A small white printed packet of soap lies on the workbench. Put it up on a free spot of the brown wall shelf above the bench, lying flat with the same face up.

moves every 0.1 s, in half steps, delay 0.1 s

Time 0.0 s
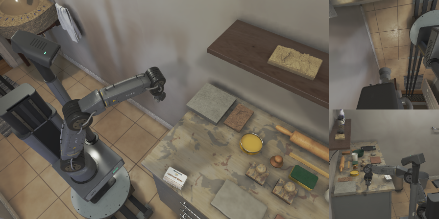C555 R479731427497599515443511419040e403688380

hold
R503498484498500498500
R506498458498500494500
R511496433496500492500
R514496415494502490500
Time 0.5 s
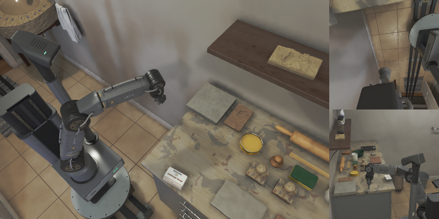C555 R480731419501599513443511418040e400687377

R518496405491502488500
R518496401491500486500
R520498403491500486500
R520498403493502486500
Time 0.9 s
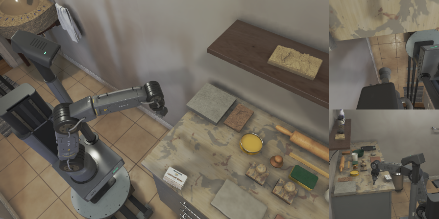C555 R483730400509599508444512418040e395685374

R520500403493500488500
R520502401491500488500
R518504403491502486500
R516506403491502486500
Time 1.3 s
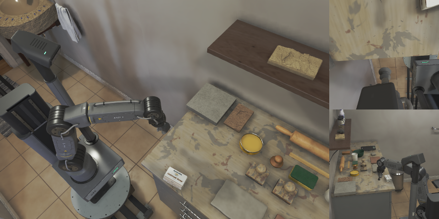C555 R487730379518598502444512418040e391684370

R516510403491500488500
R516512401491500488500
R516512401491502486500
R516510403491502486500
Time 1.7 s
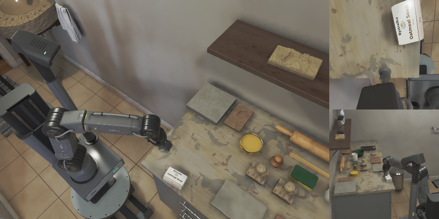C555 R491733354529596495445513417040e390683366

R514510415493500488500
R511508433496500490500
R506506458
R503502484498500498500
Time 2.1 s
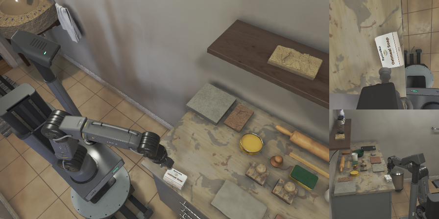C555 R493735339535593492446513417040e391684364

hold
hold
R500502500500500502460
R504514496500502510500
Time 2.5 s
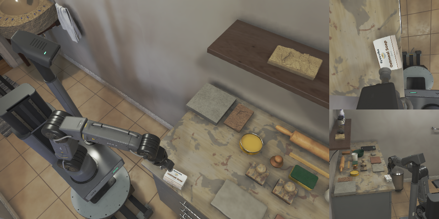C555 R493735339535593492446513417040e391684364

R508524492499502518500
R508530492499502522500
R506530494499502524500
R504530496499500524500
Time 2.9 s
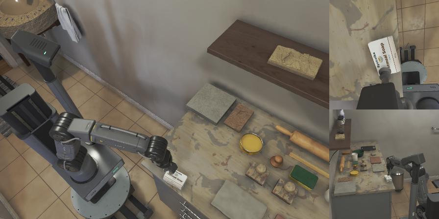C555 R495741337520598491443504418000e400687362

R504530498499500522500
R502526498501500514500
R502522500
R500518500
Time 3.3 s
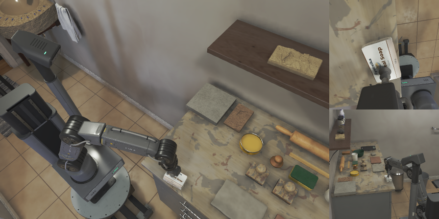C555 R495746337509599491443498418000e406689361

R500514500
R500508500
R500504500
R500494500
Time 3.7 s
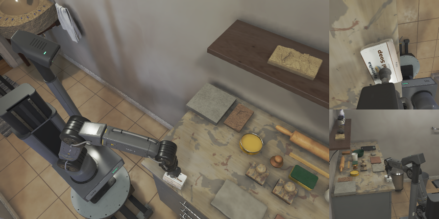C555 R495748337509599491443498418000e406689361

R500480500498500498500
R502454500495500488500
R504436500497500476500
R506428500501498470500
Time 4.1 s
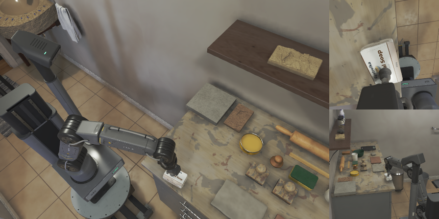C555 R496739337518598490443501418000e402687362

R508424498503496470500
R506414498499484480500
R502404500492472492500
R498400502488466501500
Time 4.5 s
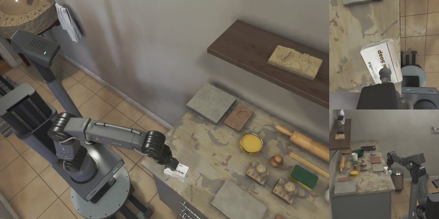C555 R497720337533594491454508411000e397685362

R494406500488468503500
R496444500494480502500
R500482502498494500500
hold
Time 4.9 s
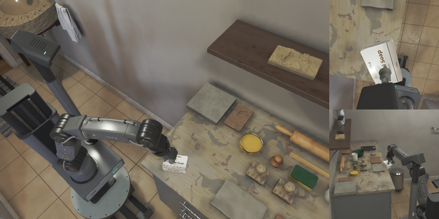C555 R496708337533594491469502405000e399686361

R498500500
hold
hold
R500496500
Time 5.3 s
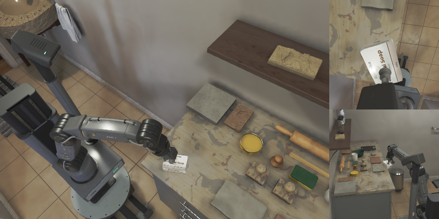C555 R496708337533594491468502405000e398686362

R500488500e502490504
R500480500e502478504
R500472500e500470500
R500466500e500464500
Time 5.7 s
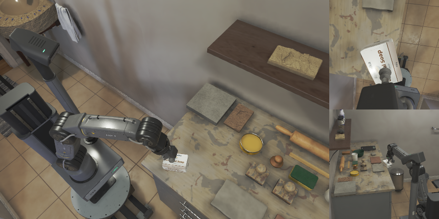C555 R496703337533594491468502405000e399682362

R500460500e500460500
R500454500e502460500
R500450500e504462500
R500454500e502462500
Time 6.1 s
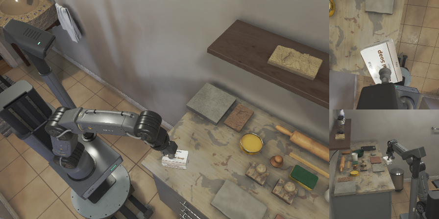C555 R496695337533594491468502405000e399676362

R500460500e500460500
R500462500e500460500
R500460500e500460500
R500460500e500460500
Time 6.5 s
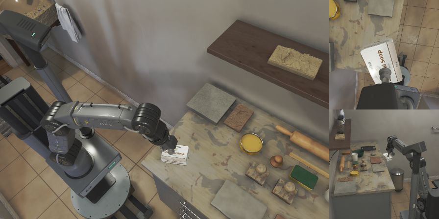C555 R496685337533594491468502405000e399665362

R500460500e500460500
R500460500e500460500
R500462500e498460500
R500460500e500460500
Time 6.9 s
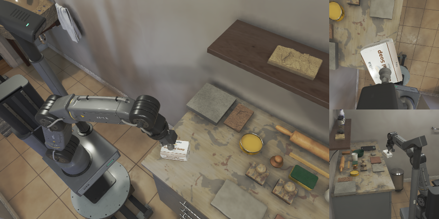C555 R496677337533594491468502405000e399658362

R500458500e500460500
R500460500e500460500
R498462500e498460500
R498462500e498460500
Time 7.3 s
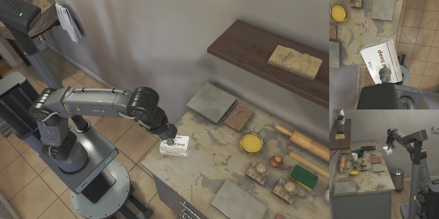C555 R496668337533594491468502405000e399650362

R500462500e500460500
R500458500e502460500
R500458500e500460500
R500458500e500460500
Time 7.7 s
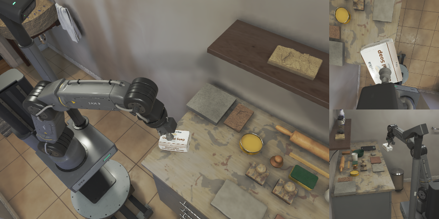C555 R496658337533594491468502405000e399639362

R500460500e500460500
R500460500e500460500
R500460500e500460500
R500460500e500460500
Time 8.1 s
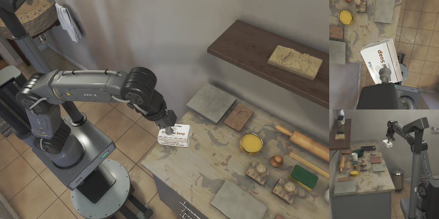C555 R496649337533594491468502405000e399630362

R500460500e500460500
R500462500e498460500
R500460500e500460500
R500460500e500460500
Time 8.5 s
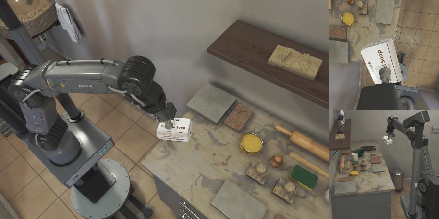C555 R496641337533594491468502405000e399621362

R500460500e500460500
R500460500e500460500
R498462500e498460500
R498470500e496460500
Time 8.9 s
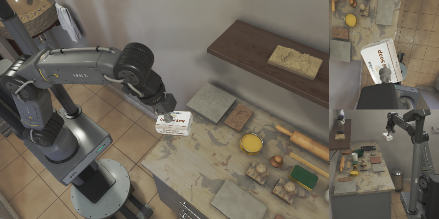C555 R496633337533594491468502405000e399615362

R500476500e496464500
R500484500e498476500
hold
hold
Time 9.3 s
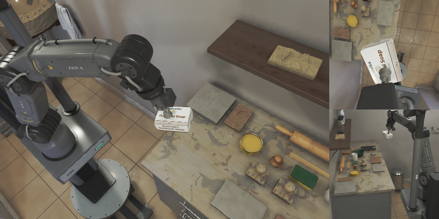C555 R496629337533594491468502405000e398607362

hold
hold
hold
B502500506
B506500516
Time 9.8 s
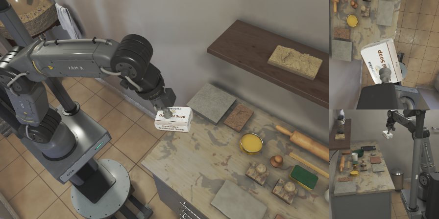C555 R496629337533594491468502405000e398607362

B512500529
B517500540
B521499551
B524498560
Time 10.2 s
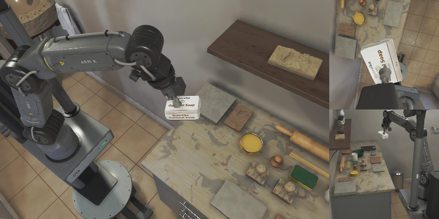C555 R505629349534594495480502402000e406607362

R500498500 B527497567
B529495572
B531493575
B531491575
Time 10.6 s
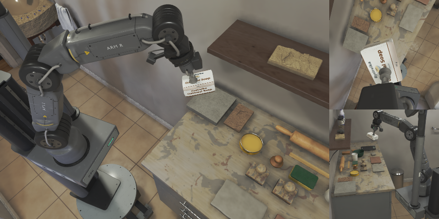C555 R517629372534594503502502400000e417607363

B529489574
B526489571
B524489566
B521488558
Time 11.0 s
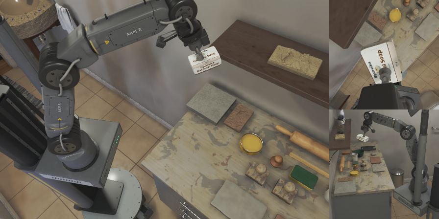C555 R522629395533594510524502403000e426607365

B517489549
B512491539
B505496528
B501500515
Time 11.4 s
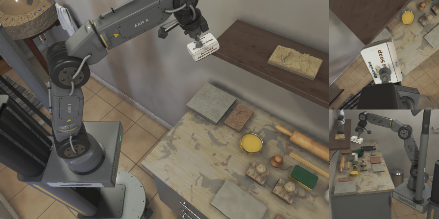C555 R522629406531594514535502406000e430607365

hold
hold
hold
hold
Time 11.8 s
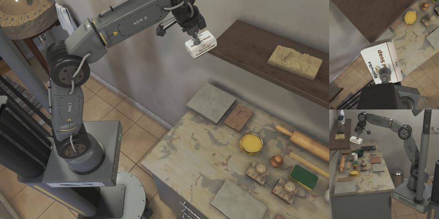C555 R521629409531594514536502407000e430607366

hold
hold
R512496507496488498500
R525494517492476496500
